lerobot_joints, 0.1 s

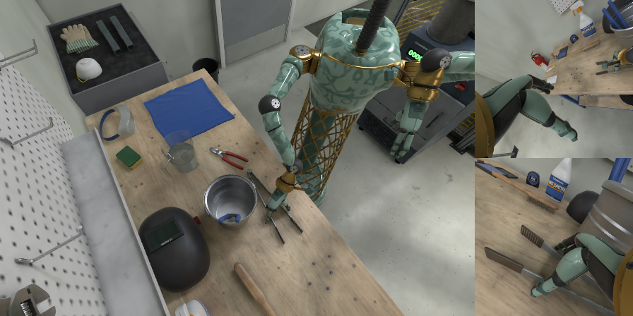R joints 88 22 54 73 48 52 -46, 546 -156 16, 24 24 -94, 70 -72 0, 58, tips 13 -9 104, 13 87 104, 6 37 62. L joints 143 36 79 109 102 85 -109, 377 96 339, 0 0 -100, -100 0 0, 81, tips 13 10 103, 18 -89 104, 3 -89 105. Torso joints 780. Camera 857 -204 906, -49 -15 -86, -24 97 -3
{"right_j1.pos": 88.3, "right_j2.pos": 21.9, "right_j3.pos": 54.2, "right_j4.pos": 73.2, "right_j5.pos": 47.8, "right_j6.pos": 51.5, "right_j7.pos": -46.0, "right_grip.pos": 72, "right_thumb_x.pos": 13.0, "right_thumb_y.pos": -8.6, "right_thumb_z.pos": 103.6, "right_index_x.pos": 12.6, "right_index_y.pos": 87.2, "right_index_z.pos": 104.4, "right_middle_x.pos": 5.6, "right_middle_y.pos": 37.0, "right_middle_z.pos": 62.3, "left_j1.pos": 143.2, "left_j2.pos": 35.6, "left_j3.pos": 79.0, "left_j4.pos": 108.7, "left_j5.pos": 101.8, "left_j6.pos": 84.6, "left_j7.pos": -108.6, "left_grip.pos": 100, "left_thumb_x.pos": 12.7, "left_thumb_y.pos": 10.3, "left_thumb_z.pos": 103.3, "left_index_x.pos": 17.8, "left_index_y.pos": -89.0, "left_index_z.pos": 104.3, "left_middle_x.pos": 3.5, "left_middle_y.pos": -89.5, "left_middle_z.pos": 105.3, "t1.pos": 780.3}

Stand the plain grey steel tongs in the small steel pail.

{"right_j1.pos": 88.4, "right_j2.pos": 21.9, "right_j3.pos": 54.3, "right_j4.pos": 73.4, "right_j5.pos": 47.9, "right_j6.pos": 51.7, "right_j7.pos": -46.0, "right_grip.pos": 59, "right_thumb_x.pos": 13.0, "right_thumb_y.pos": -0.7, "right_thumb_z.pos": 104.6, "right_index_x.pos": 12.6, "right_index_y.pos": 81.2, "right_index_z.pos": 105.6, "right_middle_x.pos": 5.6, "right_middle_y.pos": 37.0, "right_middle_z.pos": 62.4, "left_j1.pos": 143.2, "left_j2.pos": 35.6, "left_j3.pos": 79.1, "left_j4.pos": 108.8, "left_j5.pos": 101.8, "left_j6.pos": 84.6, "left_j7.pos": -108.6, "left_grip.pos": 100, "left_thumb_x.pos": 12.7, "left_thumb_y.pos": 10.3, "left_thumb_z.pos": 103.3, "left_index_x.pos": 17.8, "left_index_y.pos": -89.0, "left_index_z.pos": 104.3, "left_middle_x.pos": 3.5, "left_middle_y.pos": -89.5, "left_middle_z.pos": 105.3, "t1.pos": 780.3}
